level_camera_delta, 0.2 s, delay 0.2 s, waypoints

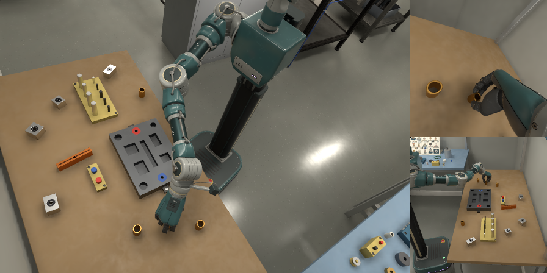R 90 942 276, 0 100 -1, -31 0 -95, 17, tips 15 29 125, 24 60 126, 6 61 126, -10 40 66, -21 39 60. Base. Camera 980, 18 81 55, 98 -21 0

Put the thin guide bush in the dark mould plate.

R500496500500500500483t501516495i498492497m500494497r500500495l501501496
